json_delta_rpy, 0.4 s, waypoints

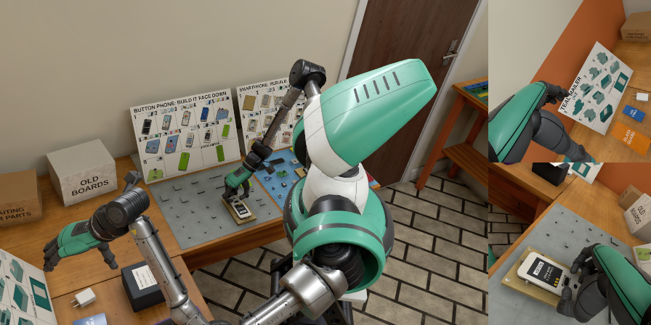R 243 -397 849, -6 15 -99, 86 52 2, 14, tips 18 26 106, 17 67 108, 7 44 69, -10 41 60, -22 40 55. L 530 276 1293, 0 0 -100, -100 0 0, 96, tips 15 12 123, 21 -106 124, 4 -106 125, -13 -107 122, -28 -104 102. Base. Camera 237 854 2098, 0 -76 -64, -99 -9 11

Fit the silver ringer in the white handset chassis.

{"right": {"position": {"x": 0.3, "y": -0.9, "z": 4.2}, "rotation": {"roll": -0.4, "pitch": -0.1, "yaw": -0.1}, "grip": 0.14, "thumb": {"thumb_x": -1.0, "thumb_y": 1.0, "thumb_z": 0.0}, "index": {"index_x": -0.3, "index_y": 0.0, "index_z": 0.0}, "middle": {"middle_x": 0.0, "middle_y": 0.0, "middle_z": 5.0}, "ring": {"ring_x": 0.0, "ring_y": 0.2, "ring_z": 4.1}, "little": {"little_x": 0.0, "little_y": 0.0, "little_z": 3.0}}, "left": {"position": {"x": 0.2, "y": 0.2, "z": -0.1}}, "base": {"forward": 0.0, "left": 0.2, "turn_left": 0.0}}
